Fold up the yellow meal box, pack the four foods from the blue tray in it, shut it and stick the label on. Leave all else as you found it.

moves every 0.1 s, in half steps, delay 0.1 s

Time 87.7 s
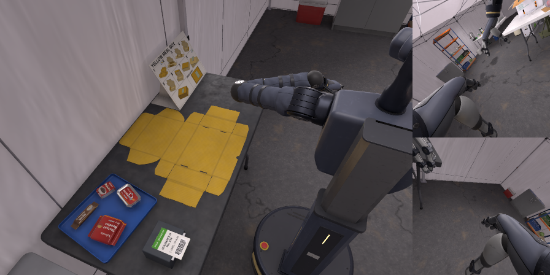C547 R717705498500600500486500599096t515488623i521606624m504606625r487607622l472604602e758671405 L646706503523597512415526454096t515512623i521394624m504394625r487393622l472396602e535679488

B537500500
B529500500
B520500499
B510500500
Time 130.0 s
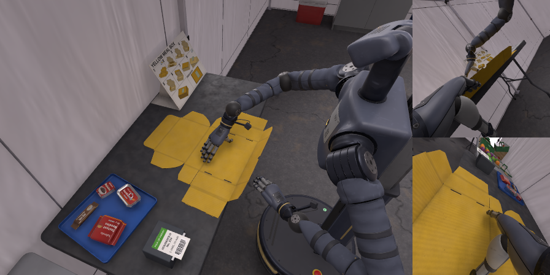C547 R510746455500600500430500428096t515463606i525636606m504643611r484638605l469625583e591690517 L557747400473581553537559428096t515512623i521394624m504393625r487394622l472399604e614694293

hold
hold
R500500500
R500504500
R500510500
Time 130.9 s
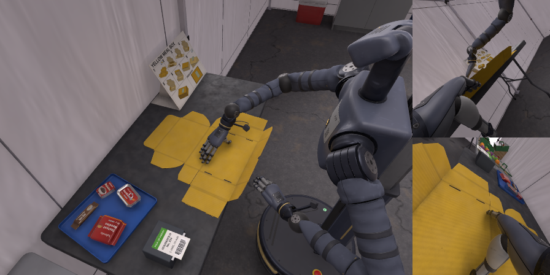C547 R509749455499600500430499428096t515463606i525636606m504644610r484638605l469625583e591692516 L557747400473581553537559428096t515512623i521394624m504393625r487394622l472399604e614694293

R500516500m500493505
R502520500m499491507
Rm499490508
R502522501
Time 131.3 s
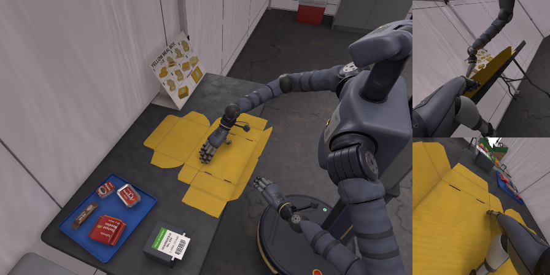C547 R508749455498600499430498428096t515463605i525636606m504644610r484638605l469625583e591692516 L557747400473581553537559428096t515512623i521394624m504393625r487394622l472399604e614694293

Rm499490508
R502524501m499489508
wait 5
L494500510500502500500
L492500518500504500500
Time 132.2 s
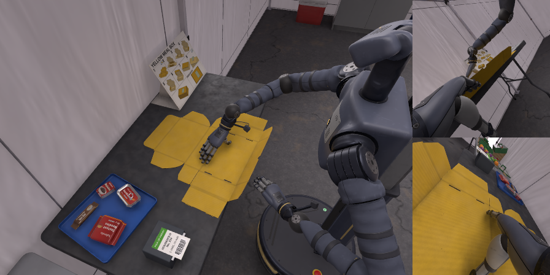C547 R508749455497600499431497428096t515463605i525636606m504643612r484638605l469625583e591692516 L558747400473581553537559428096t515512623i521394624m504393625r487394622l472399604e614694293

L488500526500506498500
L485500531500506498500
L481498530500508498500
L478496526498508499500
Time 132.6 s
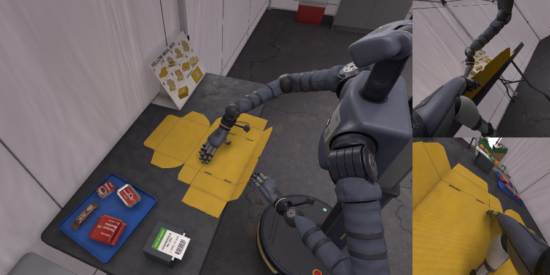C547 R508749455497600499431497428096t515463605i525636606m504643612r484638605l469625583e591692516 L556747406476581554534559427096t515512623i521394624m504393625r487394622l472399604e604696292

L472488519
L471480516498502499500l500498499
L469478516495500497500
L467480516495500497500l499496498
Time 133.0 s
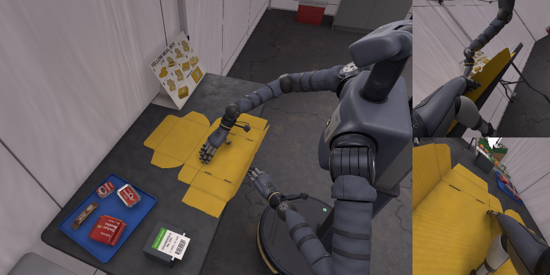C547 R508749455497600499431497428096t515463605i525636606m504643612r484638605l469625583e591692516 L551744410478582553532557424096t515512623i521394624m504393625r487394622l473400605e588696292

L465484517495500497500l498495497
L463486517493500496500r500499500l498494496
L465484515486500493500l498494497
L466486513479500491500r499495499l498495497
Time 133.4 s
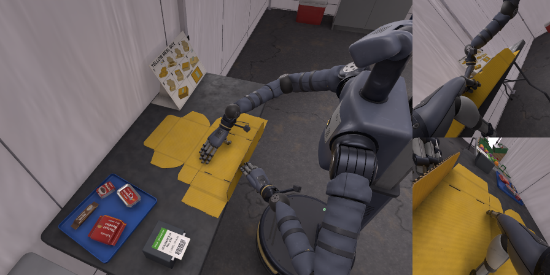C547 R508749455497600499431497428096t515463605i525636606m503643612r484638605l469625583e591692516 L543740414481586546534550421096t515512623i521394624m504393625r489398623l472396602e567691295

L466492513475500490500r498493498l500499499
L468498512477500489500r497492498l500502501
L474500511482500492500r497491498
L480500509486500493500r496491498l500501501
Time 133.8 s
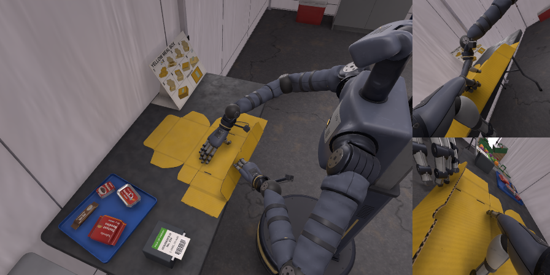C547 R508749455497600499430497428096t515463605i525636606m503643612r484638605l469625583e591692516 L538739415486594531537534413096t515512623i521394624m504393625r489395622l472395602e553686300

hold
hold
L495504503
Lr497496499
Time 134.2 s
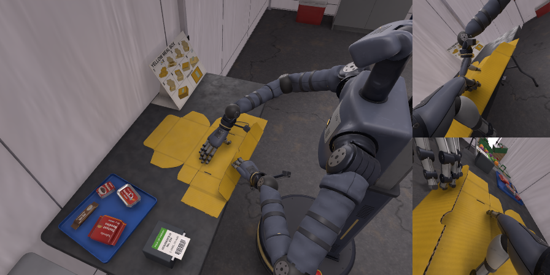C547 R508749455497600499430497428096t515463605i525636606m503643612r484638605l469625583e591692516 L537738415488595529537531412096t515512623i521394624m504393625r488391621l472395602e551686301

Lr497497499
L495502503
R505526503 L491504504495500497500r498498499
L487504507491500496500
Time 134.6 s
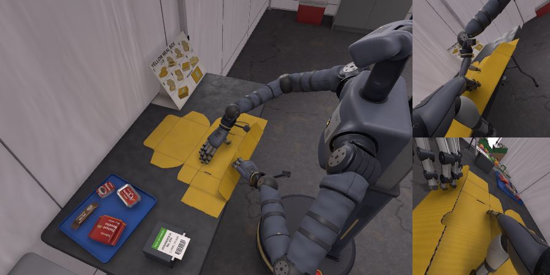C547 R508749455497600499430497428096t515463605i525636606m503643612r484638605l469625583e591692516 L537739416488595528537531412096t515512623i521394624m504393625r487391621l472396602e551686301

L485506508490500494500r498499499
L487506507490500494500
L485508508490500494500r498499500
L484512508490498494500r498498500
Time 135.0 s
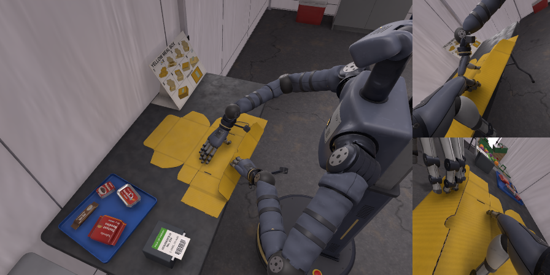C547 R508749455497600499430497428096t515463605i525636606m503643611r484638605l469625583e591692516 L536738416490597522537524410096t515512623i521394624m504393625r487393621l472396602e547686304

R503526503 L484514508490498494500
L498502500502500500500
hold
Lr497495499
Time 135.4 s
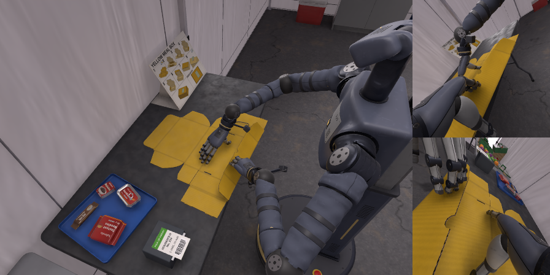C547 R508749455497600499430497428096t515463605i525636606m503643611r484638605l469625583e591692516 L536738417490597522537524410096t515512623i521394624m504393625r488394622l472396602e546686305

L493506504
Lr497495499
hold
L494506501
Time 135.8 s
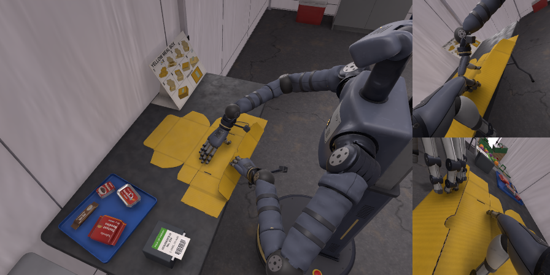C547 R508749455497600499430497428096t515463605i525636606m503643611r484638605l469625583e591692516 L536738417490597522537524410096t515512623i521394624m504393625r488394622l472396602e547686305

L500504500504498499500
L506502499509498502500r497495498
L514500497514496505500
L519500495518496508500
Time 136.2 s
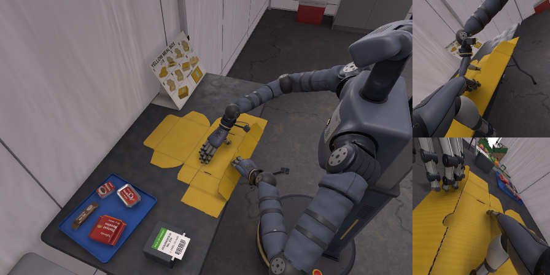C547 R508749455497600499430497428096t515463605i525636606m503643611r484638605l469625583e591692516 L537738416488596526538528412096t515512623i521394624m504393625r486391621l472396602e549686303

L526502496520494507500r499498500
L530506495520492507500r500499500
L534506496518492508500r501500500
L538508497514490507500
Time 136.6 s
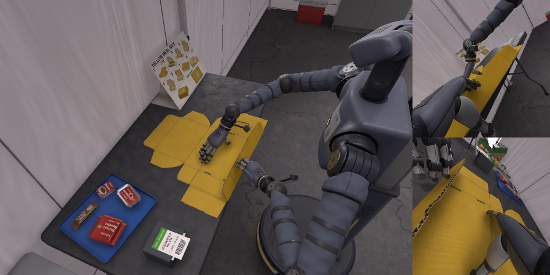C547 R508749455497600499430497428096t515463605i525636606m503643611r484638605l469625583e591692516 L544737415480589541540545420096t515512623i521394624m504393625r486390621l472396602e563691297

L539510499514488507500r501501501
L539508499512488507500r501501501
L537508499510488506500r501502501e564526499
L531506500507490504500r501502500e556520500
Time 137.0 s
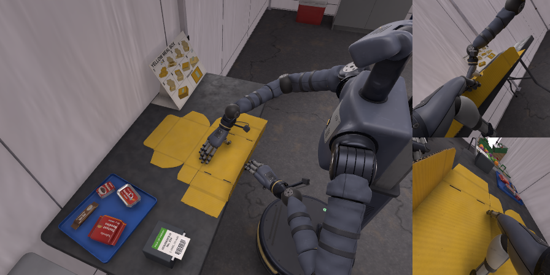C547 R508749455497600499430497428096t515463605i525636606m503643611r484638605l469625583e591692516 L552738415472584546543554428096t515512623i521394624m504393625r487391622l472396602e575696295

L523506500507492502500e550516502
L515504500505492503500
L506502500
hold
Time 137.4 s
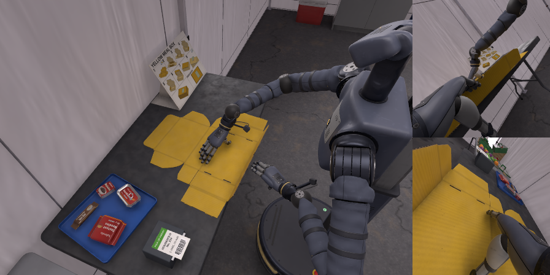C547 R508749455497600499430497428096t515463605i525636606m503643611r484638605l469625583e591692516 L556739414467581548546558433096t515512623i521394624m504393625r487393622l472396602e586700295

hold
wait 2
L496504501
L495504503
hold
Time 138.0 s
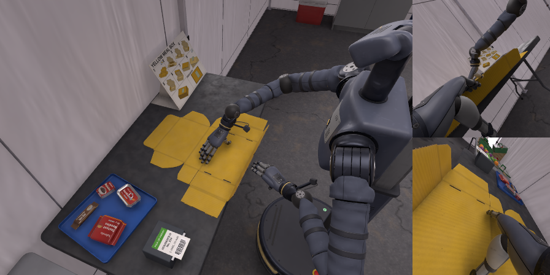C547 R508749455497600499430497428096t515463605i525636606m503643611r484638605l469625583e591692516 L556739415467581548546558433096t515512623i521394624m504393625r487393622l472396602e587701296

hold
hold
R505520503e499498494 L496496501e498492499
R505504503e499484494 L496480501e498476499
R504486501m501499500e499468494 L498466500e500462500
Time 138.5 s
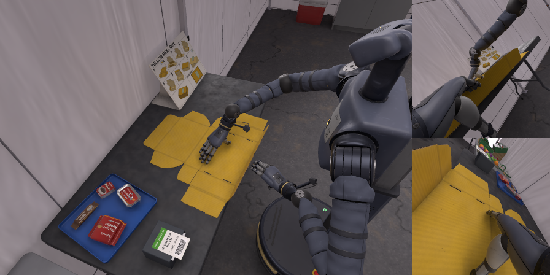C547 R508749455498600499430498428096t515463606i525636606m503643612r484638605l469625583e591692516 L556738415467581548546558433096t515512623i521394624m504393625r487393622l472396602e586700296

R502470501m503500499e497458497 L500458500e500456500
R502464501m503504496e498458499 L502460500e502458500
R502504500500500500500m501502498e501500498 L502506500e505498503
Rm499501500e502524500 L500524500e500524500
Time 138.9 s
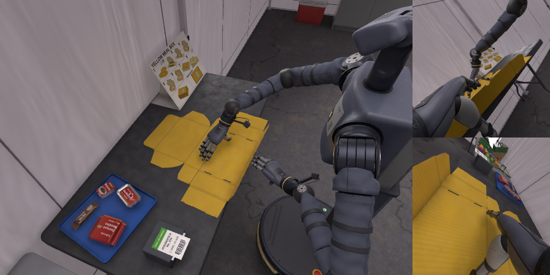C547 R508743455499600500430499428096t515463606i525636606m506642611r484638605l469625583e591684515 L556730415467581548546558433096t515512623i521394624m504393625r487393622l472396602e586691296

hold
Rm499500501
hold
hold
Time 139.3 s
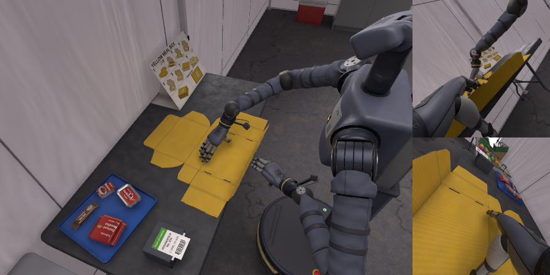C547 R509746455499600500430499428096t515463606i525636606m504643612r484638605l469625583e591687515 L556733415467582548546558433096t515512623i521394624m504393625r487393622l472396602e586694296

R500494500e500492500 L500492500e500492500
R498482500e500480500 L498480500e500482500
R500476500e500474500 L500476500e500476500
R502482500e502482500 L502484500e500482502
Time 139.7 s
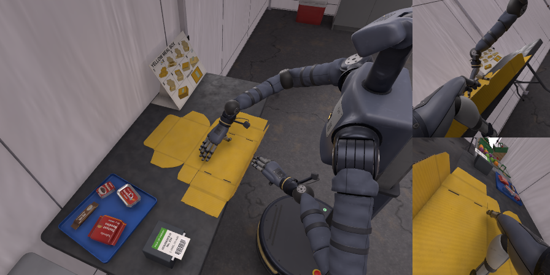C547 R508743455499600500430499428096t515463606i525636606m504643612r484638605l469625583e591685515 L556730415467582548547558433096t515512623i521394624m504393625r487393622l472396602e586692296

hold
hold
L498500500
hold
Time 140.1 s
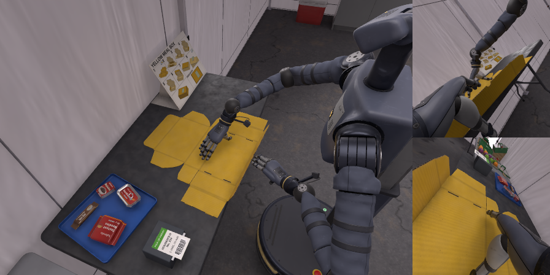C547 R509742455499600500430499428096t515463606i525636606m504643612r484638605l469625583e591683515 L556729415467582548547558433096t515512623i521394624m504393625r487393622l472396602e586690296

R500500500
R502498508 L499496504498500499500t500492501i500508501m500510500r500509500l500506503
R506492523500502500500 L495492514493500496500t500489501i500512501m500513500r500512500l501509505
R509486543 L492490527488500493500t500486501i500513501m500513501r500512500
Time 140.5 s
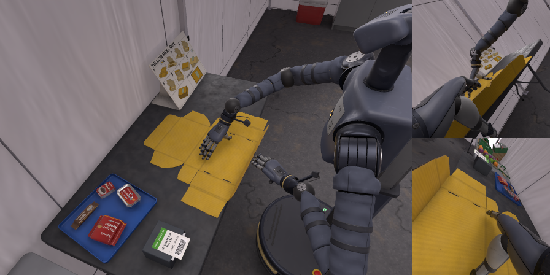C547 R509741457499600500430499429096t515463606i525636606m504643612r484638605l469625583e592682517 L555728416468583546547556432089t515505624i521402626m504402625r488401622l472401605e583691297

R513482559500502500500 L489486538484500487500t500487500i500511500m500513500r500512500l500506503
R516480570500504500500 L486484543480500484500t500497500i500501500m500501500r500507500l500506503
R518480580500506500500 L485484547478500485500t500487500i500507500m500504500r500507500l500508502
R520482581 L486484551478496485500t500495500i500504500m500504500r500504500l500504501
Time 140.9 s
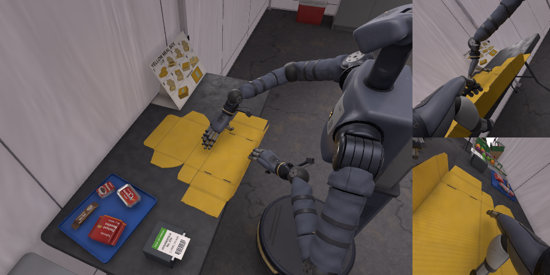C547 R512737470499600500428499430096t515463606i525636606m504643612r484638605l469625583e597680522 L553726423476590535552543426071t515496624i521410626m504410625r488411622l472408608e574697305

R520488581500504498500 L486484553482490484500t500496500i500504500m500505500l500504501
R518490580500506498500 L484488553484484485500t500498500i500501500m500501500
R518490580500506500500e536478530 L482492552484480487500t500486499i500507500m500503500l500502500
R518492582500504500500 L487496549487478489500t500501500i500501500m500502500
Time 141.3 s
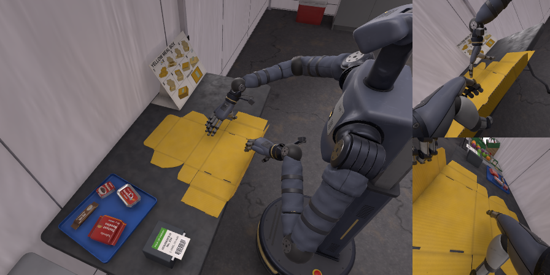C547 R517734488500600500426499433096t515463606i525636606m504643612r484638605l469625583e606677530 L550723434484597520562526426060t515489624i521415626m504414625r488415622l473413609e566708327

R520498581500504500500 L498502540489476490500
R522504581500506498500 L506512533492474494500
R523504583500506500500 L509524529495472497500e527520559
R523506583502506500500 L508534523498474499500e526514539
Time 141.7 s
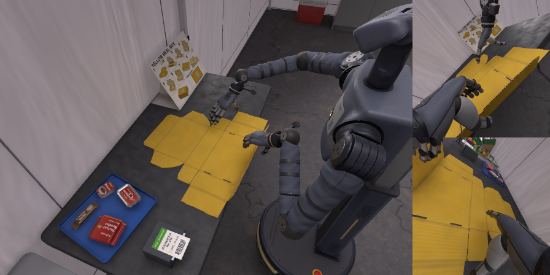C547 R521734506500600499423499436096t515463606i525636606m504643612r484638605l469625583e614673535 L550725443488599511576516438059t515490624i521416626m504416625r488415622l473413609e568715347

R521508583502506500500 L500540515500480500500
R519510584500506500500 L494538508500486500500
R519516584500506500500 L492532502500492500500
R522520579500506498500 L492520500500496502500
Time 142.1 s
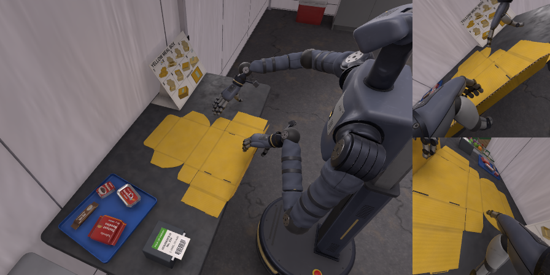C547 R527737527499600500420499440096t515463606i525636606m504643612r484638605l469625583e621672537 L550734445487599508585515449060t515491624i521416626m504416625r488415622l473413609e574718353

R523518575500506500500 L496510499
R519516561500504500500
R514516546502504500500
R507510527
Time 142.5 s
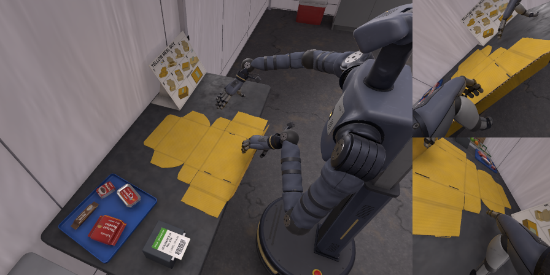C547 R531740539500600499418499442096t515463606i525636606m504643612r484638605l469625583e623673537 L549735445486599508585516450060t515491624i521416626m504416625r488415622l473413609e574718352

R503504512
hold
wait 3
L502498500
hold
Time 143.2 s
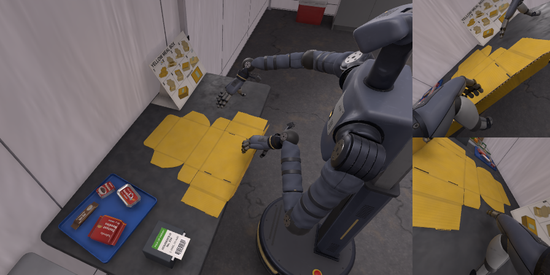C547 R531741542500600500418500443096t515463606i525636606m504643612r484638605l469625583e622673537 L549735445486599508585516450060t515491624i521416626m504416625r488415622l473413609e574718352

L502498500
hold
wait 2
Rt516511507i501502498m500500499
Rt549540510i501504496m500503497r499501499l499500500
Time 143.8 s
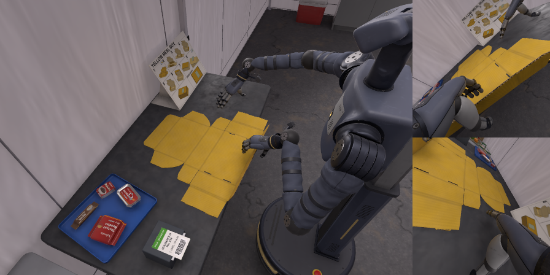C547 R531741542500600500418500443096t515464606i525636606m504643612r484638605l469625583e622673537 L550735445486599508585516450060t515491624i521416626m504416625r488415622l473413609e574718352

Rt566574497m500507494r499504496l497499501
Rt550600474i501503496m500509492r499506494l494499501
Rt504602458i501503496m500508493r499506494l492500499
Rt474572468i501503496l493501498
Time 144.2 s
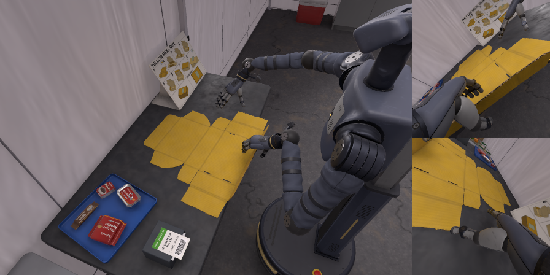C547 R531741542500600500418500443064t587567589i526640601m504652604r483643599l464623586e623673537 L550735445486599508585516450060t515491624i521416626m504416625r488415622l473413609e574718352

Rt472535485i500503496
Rt484511498i500502498l498501498
Rt492504500l499502498 Lt500496500i500503500m500504500r500504500l500505500
Rm500500499 Lt500495500i500504500m500505500r500505500l500506500
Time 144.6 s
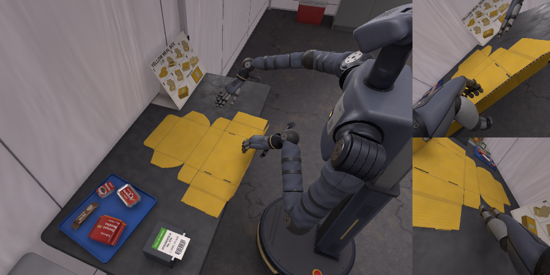C547 R531741542500600500418500443032t559602575i527644597m504654602r483645598l460623586e622673537 L550735445486599508585516450059t515490624i521416626m504417625r488415622l473415609e574718352

Rt497502499 Li500504500m500505500r500505500l500506500
Rt501500499m500499500l500499500 Lt500496500i500505500m500505500r500505500l500506500
Rm500500501l500498502 Lt500496500i500505500m500505500r500505500l500506500
Rt501500500 Lt500496500i500505500m500505500r500505500l500506500
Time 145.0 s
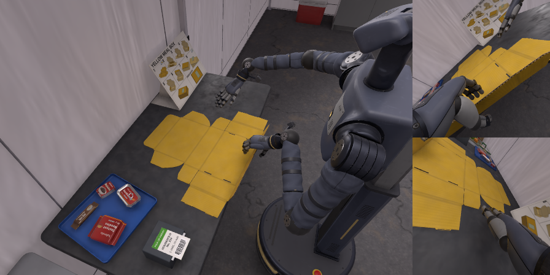C547 R531741542500600500418500443030t557603574i527644597m504653602r483645598l460623584e622673537 L550735445486599508585516450047t515484624i521422626m504423625r488422622l473423609e574718352

Rt499501500 Lt500496500i500506500m500505500r500505500l500505500
Rm500500499 Lt500496500i500506500m500505500r500505500l500505500
Rt501500500m500502498 Lt500496500i500506500m500505500r500505500l500505500
Rt499500500 Lt500496500i500506500m500505500r500505500l500505500
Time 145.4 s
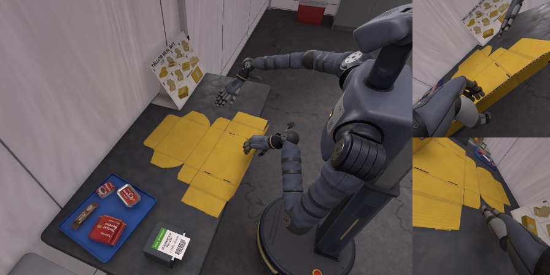C547 R531741542500600500418500443029t556604574i527644597m504653603r483645598l460622585e622673537 L550735445486599508585516450037t515480624i521428626m504429625r488428622l473429609e574718352

Rm500502498 Lt500495500i500506500m500505500r500505500l500505500
Rm500502497 Lt500495500i500506500m500505500r500505500l500505500
Rt498501500 Lt500495500i500506500m500505500r500505500l500505500
Rt501500500m500500499 Lt500495500i500506500m500505500r500505500l500505500
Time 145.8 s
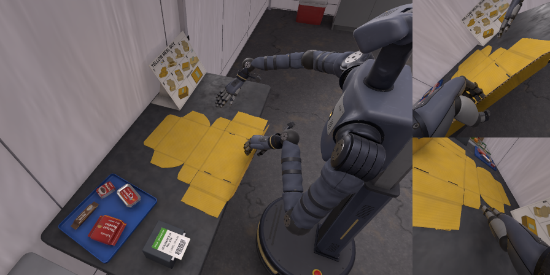C547 R531741542500600500418500443031t556604574i527644597m504655601r483645598l460622585e622673537 L550735445486599508585516450025t515475625i521436626m504435625r488434622l473435609e574718352

Rt501500500m500499501 Lt500495500i500506500m500505500r500505500l500504500
Lt499495500i500507500m500505500r500505500l500505500
Lt499495500i500507500m500505500r500505500l500504500
Rt501500500 Lt500495500i500507500m500505500r500505500l500505500
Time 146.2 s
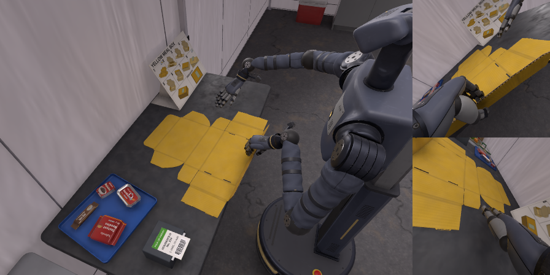C547 R531741542500600500418500443030t557604574i527644597m504654601r483645598l460622585e622673537 L550735445486599508585516450011t515469625i521444626m504442625r488441622l473441609e574718352

Lt500494500i500505499m500505500r500505500l500505500
Lt500494500i500504499m500505500r500505500l500505500
Rt499500500 Lt500494500m500505500r500505500l500503500
Rt498501500 Lt501489496i499508497m500502498r500508500l500505500
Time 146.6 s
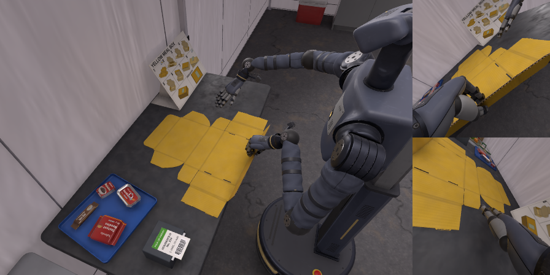C547 R531741542500600500418500443031t558603574i527644597m504654601r483645598l460622585e622673537 L550735445486599508585516450002t515464625i521448626m504447626r488446622l473447609e574718352

Lt503478490i499515494m500504497
Rt499500500 Lt504469484i498520491m500506495
Lr501505497
Rt499500500 Li496520490m500506497r501506497
